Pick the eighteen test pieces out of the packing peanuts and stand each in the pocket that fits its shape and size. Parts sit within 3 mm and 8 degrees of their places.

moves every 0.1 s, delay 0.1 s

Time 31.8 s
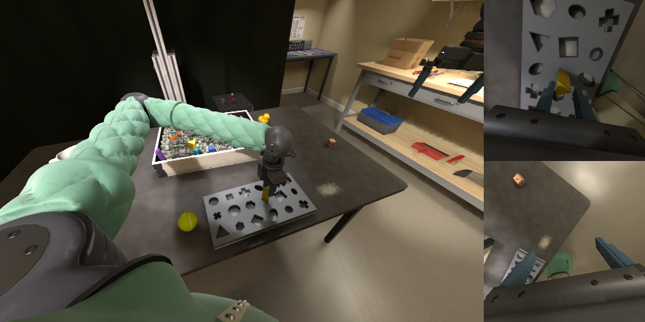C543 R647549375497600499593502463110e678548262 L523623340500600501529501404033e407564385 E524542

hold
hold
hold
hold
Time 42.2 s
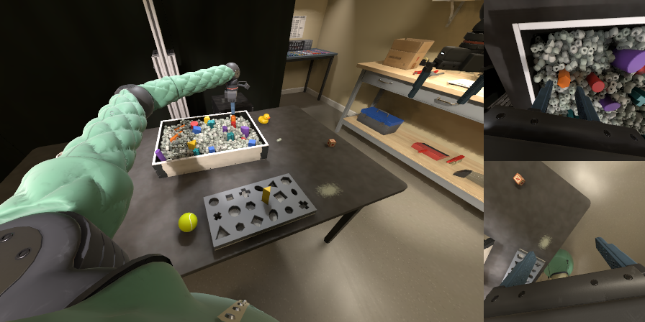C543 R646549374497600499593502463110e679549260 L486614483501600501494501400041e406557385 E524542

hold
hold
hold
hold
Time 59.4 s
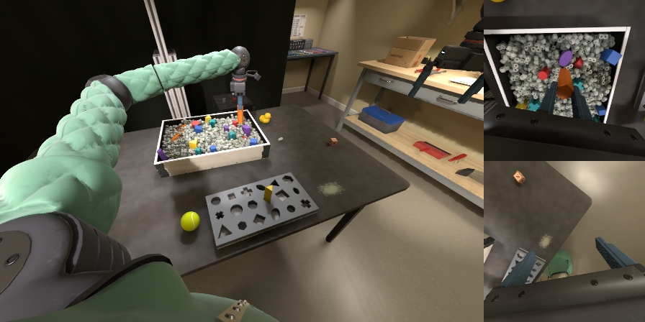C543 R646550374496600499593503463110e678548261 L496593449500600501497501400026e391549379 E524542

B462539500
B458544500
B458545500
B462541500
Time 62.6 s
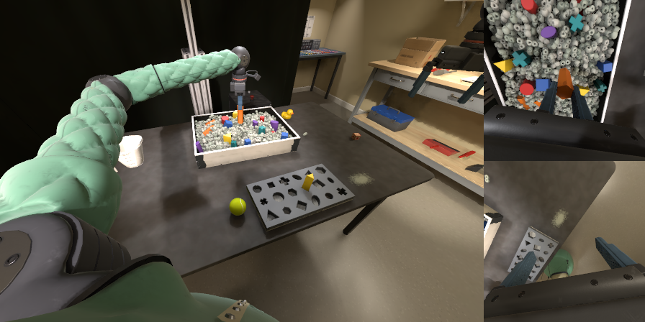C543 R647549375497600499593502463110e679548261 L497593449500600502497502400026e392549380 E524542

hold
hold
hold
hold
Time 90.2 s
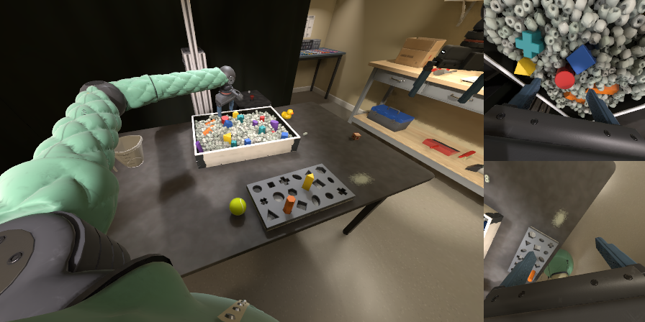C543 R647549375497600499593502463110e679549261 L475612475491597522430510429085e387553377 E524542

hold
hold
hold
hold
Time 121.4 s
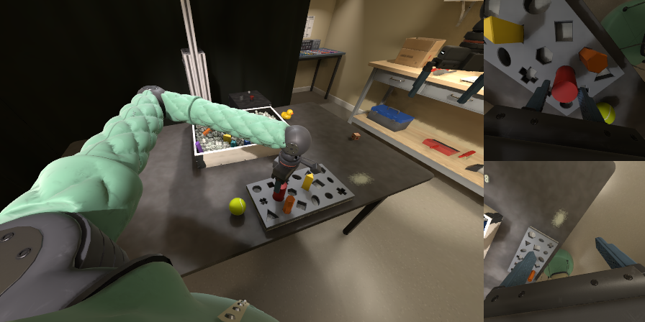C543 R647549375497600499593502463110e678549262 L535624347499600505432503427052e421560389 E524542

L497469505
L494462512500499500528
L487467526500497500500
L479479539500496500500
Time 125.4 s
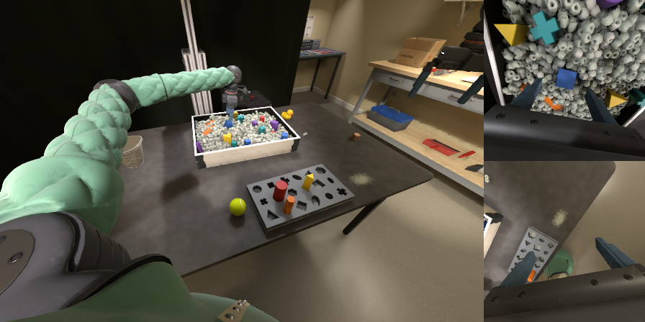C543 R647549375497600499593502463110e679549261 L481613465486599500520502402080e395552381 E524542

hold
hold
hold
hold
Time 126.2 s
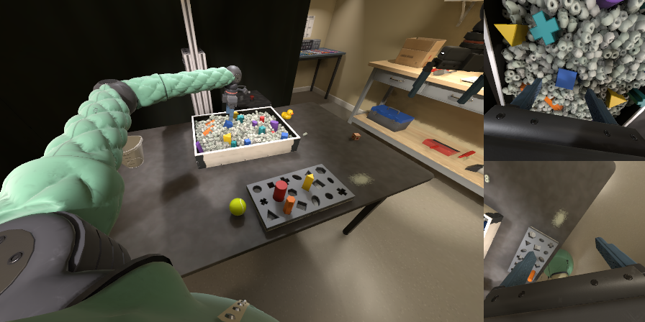C543 R647549375497600499593502463110e679549261 L481613465486599500520502402080e395552381 E524542

hold
hold
hold
hold
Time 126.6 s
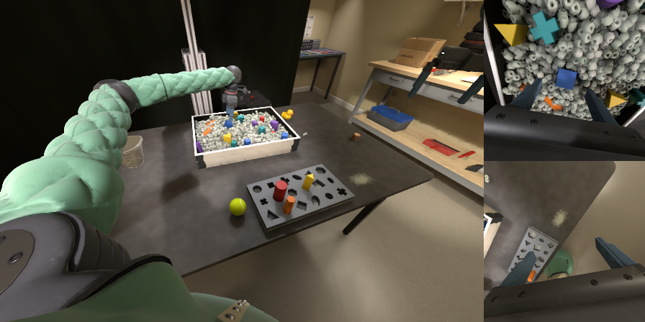C543 R647549375497600499593502463110e679549261 L481613465486599500520502402080e395552381 E524542

hold
hold
hold
hold
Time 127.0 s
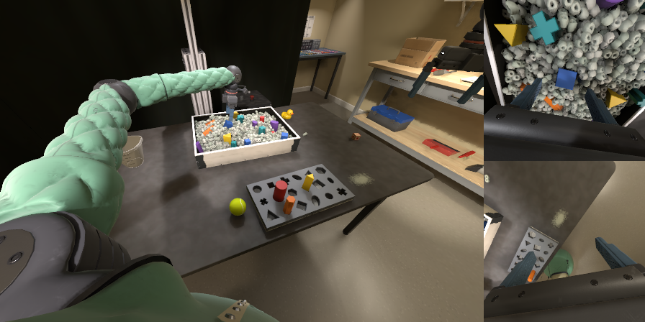C543 R647549375497600499593502463110e679549261 L481613465486599500520502402080e395552381 E524542

hold
hold
hold
hold
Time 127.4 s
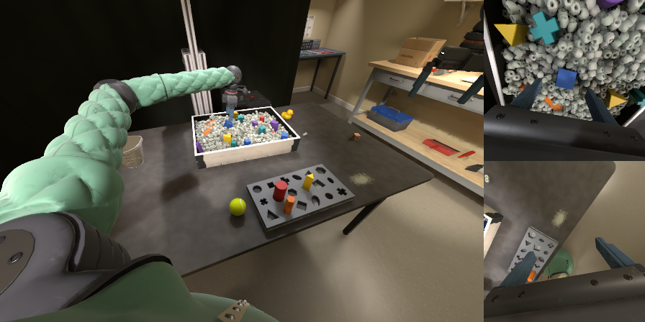C543 R647549375497600499593502463110e679549261 L481613465486599500520502402080e395552381 E524542

hold
hold
hold
hold
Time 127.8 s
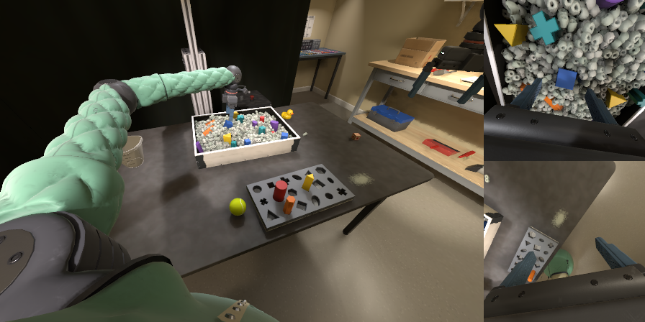C543 R647549375497600499593502463110e679549261 L481613465486599500520502402080e395552381 E524542

hold
hold
hold
hold
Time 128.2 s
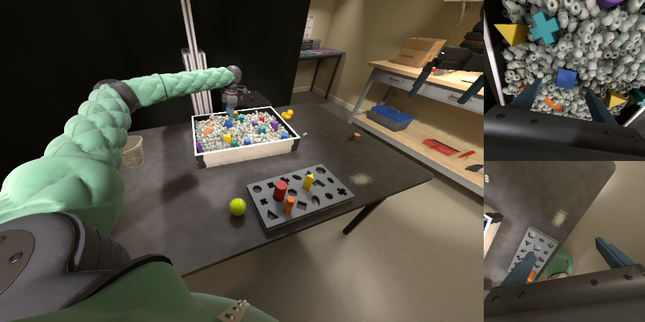C543 R647549375497600499593502463110e679549261 L481613465486599500520502402080e395552381 E524542

hold
hold
hold
hold
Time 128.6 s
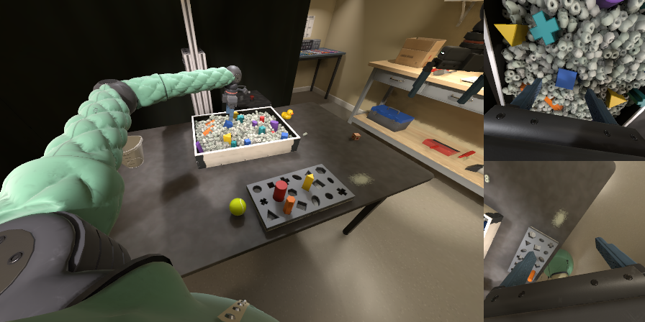C543 R647549375497600499593502463110e679549261 L481613465486599500520502402080e395552381 E524542

hold
hold
L500503497500500500470
L500508497
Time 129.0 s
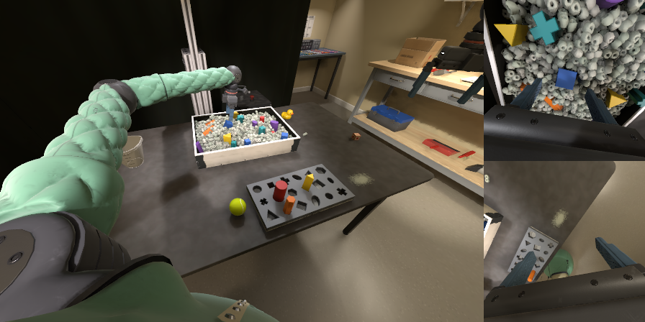C543 R647549375497600499593502463110e679549261 L481613465487599500520502402080e395552381 E524542

L499515497501501501500
L498517498501502501500
L497518498
L497515499
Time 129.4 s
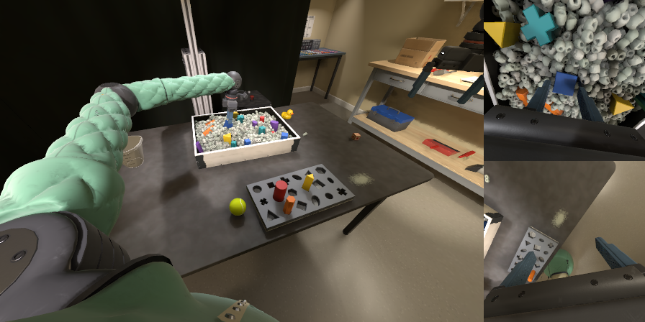C543 R647549375497600499593502463110e679549261 L480620464486599500519503402050e394555381 E524542

L497512499
L498509499
hold
L500500498
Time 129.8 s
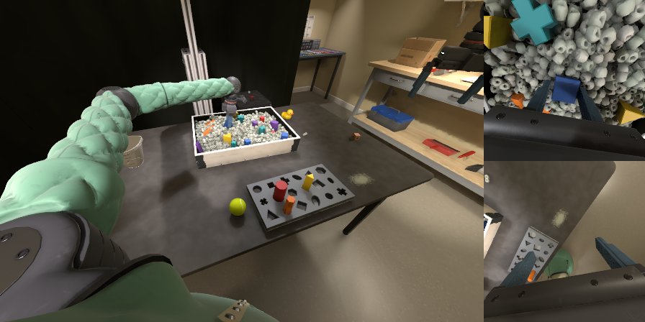C543 R647549375497600499593502463110e679549261 L479626464486599500519503402050e394558380 E524542

hold
L500498499500500500466
hold
hold
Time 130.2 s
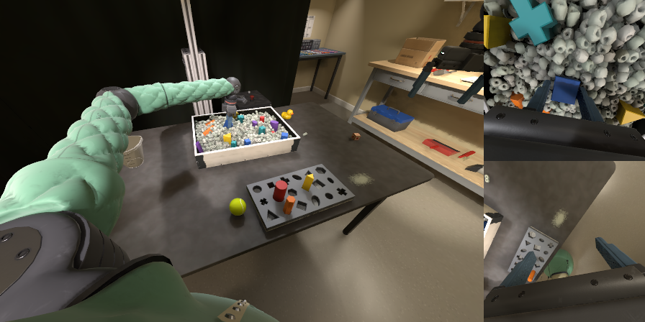C543 R647549375497600499593502463110e679549261 L479626464486599500519503402050e394558380 E524542

hold
hold
hold
hold
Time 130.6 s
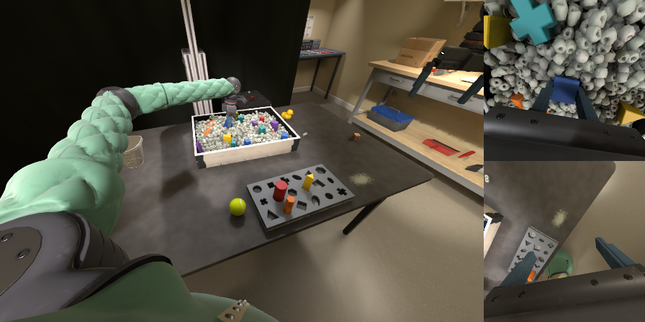C543 R647549375497600499593502463110e679549261 L479626464486599500519503402040e394558380 E524542

hold
hold
hold
L501498498
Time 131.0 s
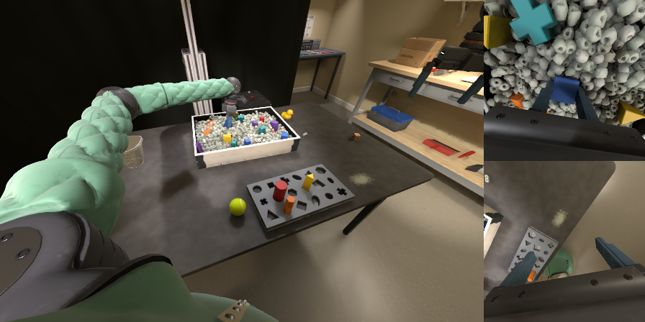C543 R647549375497600499593502463110e679549261 L479626464486599500519503402040e394558380 E524542

hold
L501498498
hold
hold
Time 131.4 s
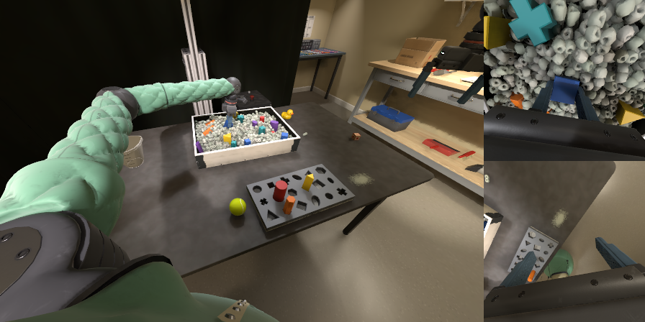C543 R647549375497600499593502463110e679549261 L479626464485599500519503402040e394558380 E524542

hold
hold
hold
Re497502506 L501494498e510498504
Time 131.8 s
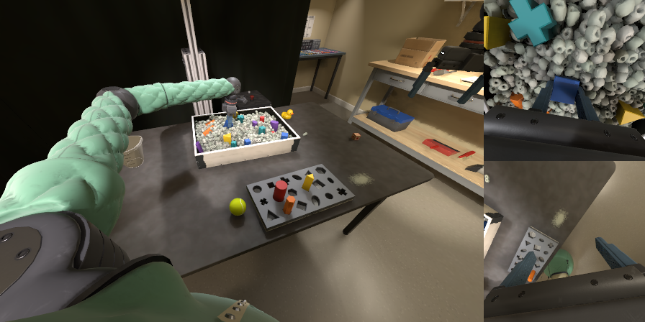C543 R647549375497600499593502463110e679549261 L480626464486599500519503402040e394558380 E524542

L501488498
L500478498501500497500
L498471498501500494500
L495468498502500490500
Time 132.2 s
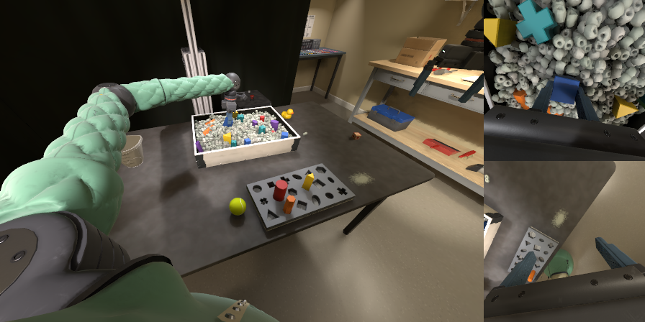C543 R646548374497600499593502463110e678548261 L479619463488599501519503402040e392555380 E524542

L494467499503499486500
L492465499504494482500e477499489
L491463498504489482500e475499487
L490464497504486484500e477498487
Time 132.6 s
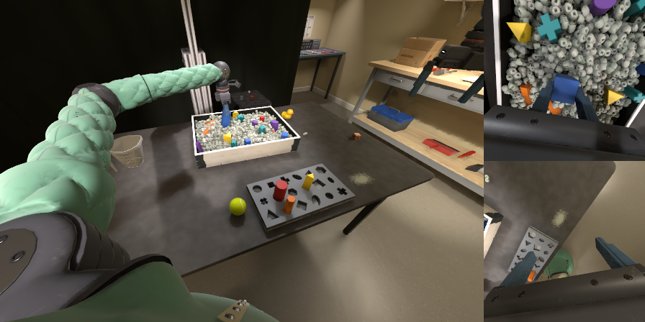C543 R647549375497600499593502463110e679548261 L477607463509599505525503403040e382554375 E524542

L492469496504486487500
L496478497503491492500
L498484498
L501492499500499499500
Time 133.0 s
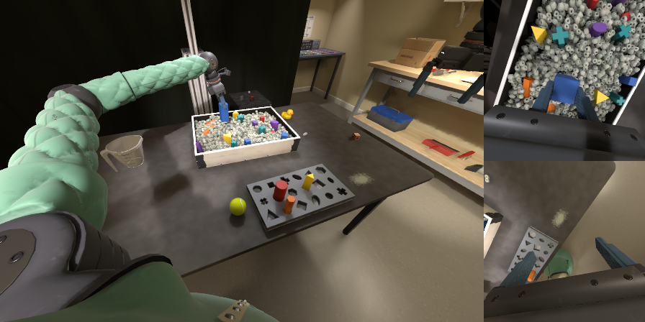C543 R647549375497600499593502463110e679548261 L474596463523596513540503409040e372553369 E524542

L500495499
hold
L500497498
hold
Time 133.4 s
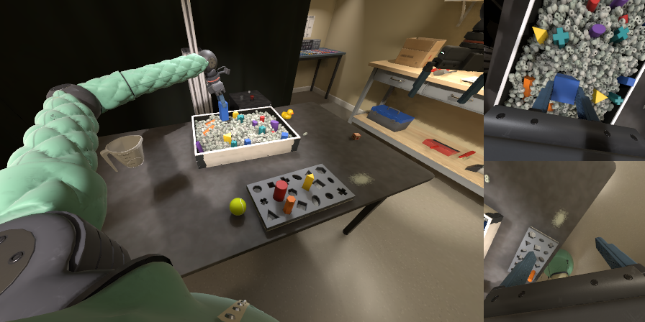C543 R647549375497600499593502463110e679548261 L474595463523596513541502409040e371552368 E524542

hold
hold
L502498498
hold
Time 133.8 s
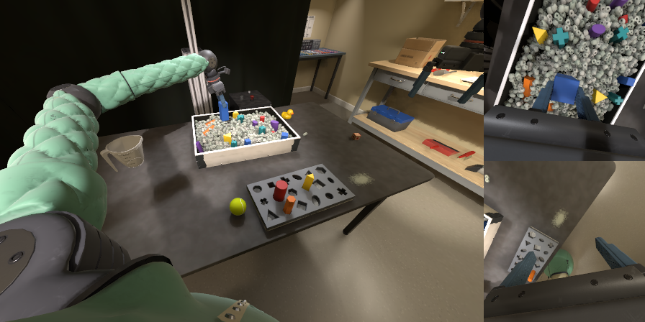C543 R647549375497600499593502463110e679548261 L474595463523596513541502409040e371552368 E524542

hold
L500497499
hold
hold
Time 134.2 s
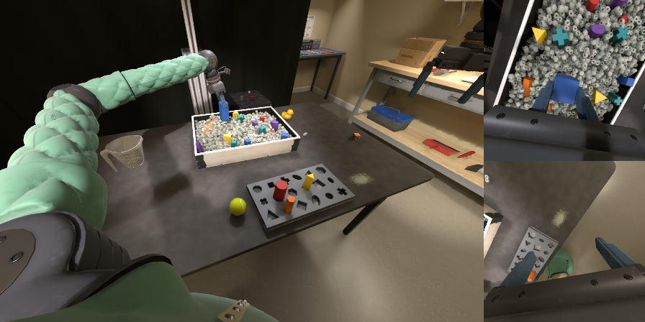C543 R647549375497600499593502463110e679548261 L475595463523596513541502409040e371552369 E524542

hold
hold
hold
hold
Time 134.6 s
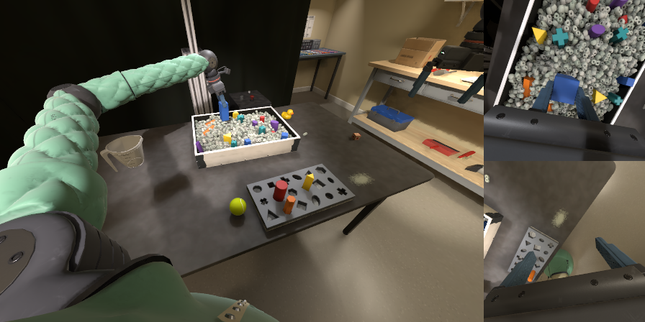C543 R647549375497600499593502463110e679548261 L475595463523596513541502409040e371552369 E524542

hold
hold
hold
hold
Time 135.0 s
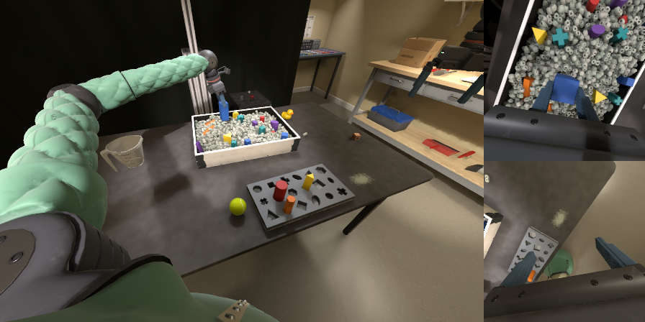C543 R647549375497600499593502463110e679548261 L475595463523596513541502409040e371552369 E524542

hold
hold
hold
hold
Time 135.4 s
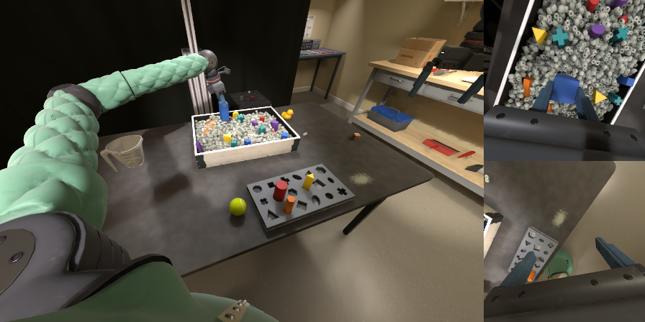C543 R647549375497600499593502463110e679548261 L475595463523596513541502409040e371552369 E524542

hold
hold
hold
hold
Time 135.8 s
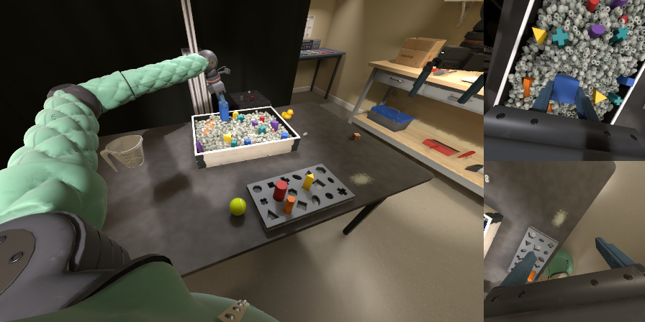C543 R647549375497600499593502463110e679548261 L475595463523596513541502409040e371552369 E524542

hold
hold
hold
hold
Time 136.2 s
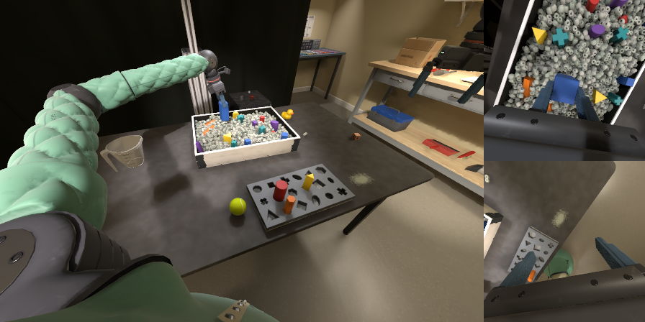C543 R647549375497600499593502463110e679548261 L475595463523596513541502409040e371552369 E524542

hold
hold
hold
hold
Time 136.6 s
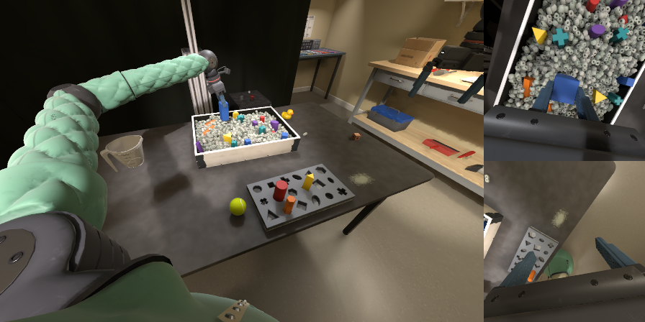C543 R647549375497600499593502463110e679548261 L475595463523596513541502409040e371552369 E524542

hold
hold
hold
hold
